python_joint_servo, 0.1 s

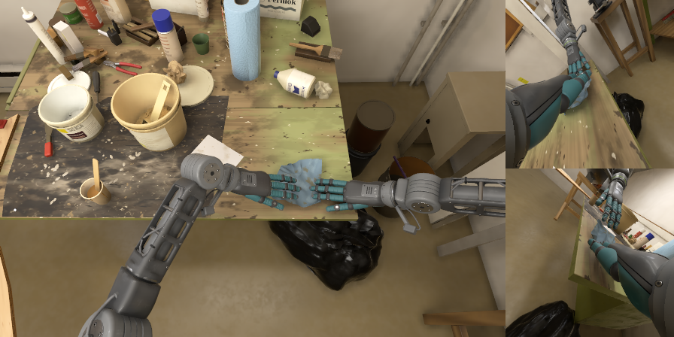R joints 88 33 -121 100 83 -10 -9, 495 1 768, 14 17 -98, 24 95 20, 29, tips 55 104 75, 26 143 97, 4 153 102, -18 145 97. L joints 27 53 -29 102 92 -74 -64, 492 245 829, 10 -7 -99, -5 100 -8, 29, tips 56 -104 74, 27 -143 97, 5 -154 102, -17 -145 97. Torso joints 357. Base. Camera 193 232 1587, 46 4 -89, 1 -100 -4
right.servo_j([1.538, 0.583, -2.115, 1.753, 1.455, -0.179, -0.160])
right.gripper.move(0.029)
right.move_thumb(0.055, 0.104, 0.075)
right.move_index(0.026, 0.143, 0.097)
right.move_middle(0.004, 0.153, 0.102)
right.move_ring(-0.018, 0.145, 0.097)
left.servo_j([0.466, 0.931, -0.512, 1.779, 1.614, -1.283, -1.116])
left.gripper.move(0.029)
left.move_thumb(0.056, -0.104, 0.074)
left.move_index(0.027, -0.143, 0.097)
left.move_middle(0.005, -0.154, 0.102)
left.move_ring(-0.017, -0.145, 0.097)
torso.move(0.357)
base.move(0.000, 0.000, 0.000)

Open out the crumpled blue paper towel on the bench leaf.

right.servo_j([1.544, 0.548, -2.137, 1.734, 1.418, -0.264, -0.102])
right.gripper.move(0.014)
right.move_index(0.025, 0.125, 0.112)
right.move_middle(0.007, 0.133, 0.120)
left.servo_j([0.425, 0.912, -0.527, 1.758, 1.594, -1.242, -1.151])
torso.move(0.356)
